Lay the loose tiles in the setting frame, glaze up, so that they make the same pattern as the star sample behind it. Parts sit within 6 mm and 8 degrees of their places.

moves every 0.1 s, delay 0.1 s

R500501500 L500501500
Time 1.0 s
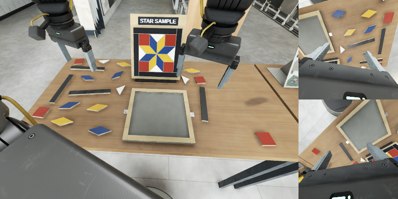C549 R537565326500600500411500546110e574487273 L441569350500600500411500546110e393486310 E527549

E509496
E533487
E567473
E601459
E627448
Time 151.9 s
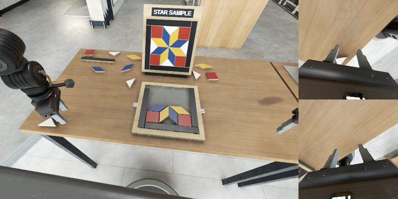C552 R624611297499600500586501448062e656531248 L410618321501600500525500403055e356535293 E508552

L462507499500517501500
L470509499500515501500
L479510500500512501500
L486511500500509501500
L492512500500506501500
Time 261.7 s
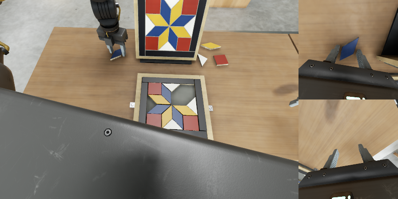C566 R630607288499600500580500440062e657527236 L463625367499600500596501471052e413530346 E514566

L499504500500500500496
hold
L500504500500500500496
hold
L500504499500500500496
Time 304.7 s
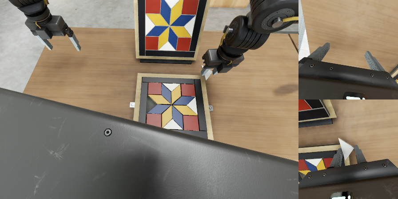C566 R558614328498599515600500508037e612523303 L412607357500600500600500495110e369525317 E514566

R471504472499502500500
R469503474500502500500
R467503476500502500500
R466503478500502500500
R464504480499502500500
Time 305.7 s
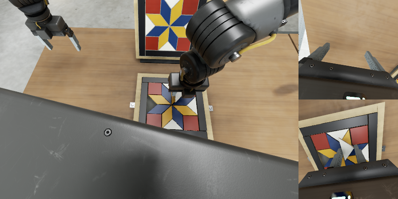C566 R526614306499599514600500500037e574518314 L412608357500600500600500495110e369525317 E514566

R463504488500502500500
R465504490500502500500
R469505491500502500500
R474506493500502500500
R479508494
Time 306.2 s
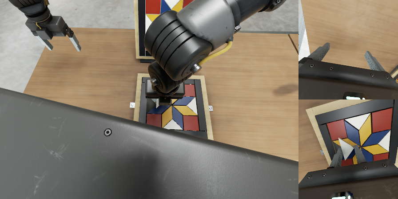C566 R509614301500599514600500497037e556519315 L412608357500600500600500495110e369525317 E514566

R485509496500501501500
R490510498500501501500
R495509499
R498509499
hold
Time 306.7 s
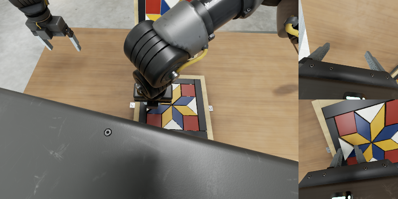C566 R503617299500599514600501495037e550521315 L412608357500600500600500495110e369525317 E514566

R500506499
hold
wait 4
R500505500
R501507499
R501508499
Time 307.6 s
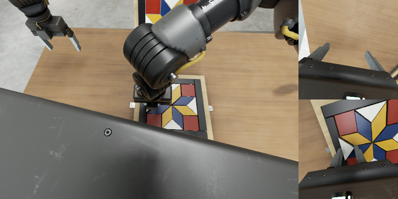C566 R503618299500599514600501495037e550522315 L412608357500600500600500495110e369525317 E514566

R501509499
R500508500
R500508500
hold
hold
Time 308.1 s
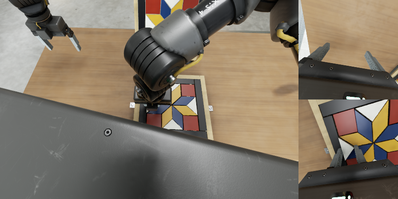C566 R503620299500599514600501495037e550524315 L412608357500600500600500495110e369525317 E514566

hold
hold
hold
R500504500500500500514
R500504500500500500507
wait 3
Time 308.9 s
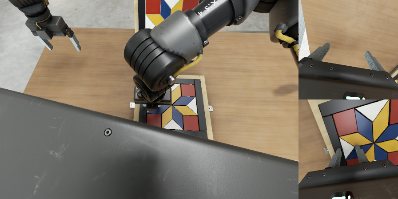C566 R503620299500599514600501495044e550524315 L412608357500600500600500495110e369525317 E514566

hold
R501503500
R501500500
R501494500
R500487500
R501483499
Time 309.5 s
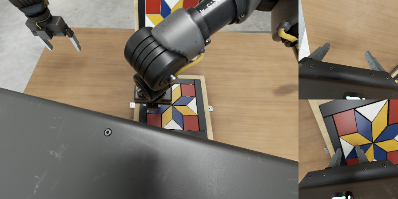C566 R503618299500599514600501495044e551521315 L412608357500600500600500495110e369525317 E514566

R502481499499501500506
R506482500
R510484501499502500508
R516490502499502500500
R523496503499503499509
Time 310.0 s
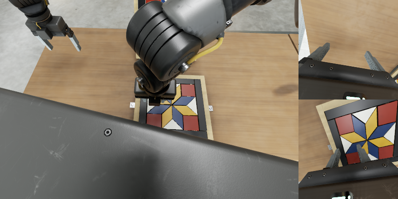C566 R506607299500599513600501493052e557513313 L412608357500600500600500495110e369525317 E514566

R531501505498504500500e530490497
R537502506498505500510e535483493
R543503506498505500500
R548503506498504500511
R551504507498504500500e555500492
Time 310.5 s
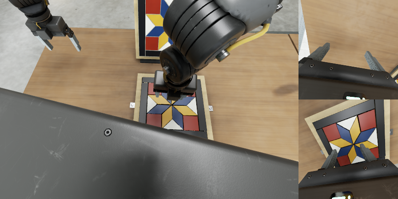C566 R523606302501599510599500487078e576509311 L412608357500600500600500495110e369525317 E514566

R552504508499505500511
R552504507499505500500
R552503507499505500511
R552504507498504500500
R553504508498504500506
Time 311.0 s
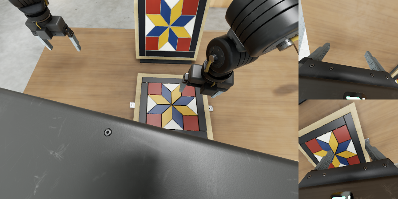C566 R548606305501600508598501479104e604511303 L412608357500600500600500495110e369525317 E514566

R553504508498505500500
R552503507499505500500e548504468
R552503507499505499500
R551502508499504499500
R552503508498505500500
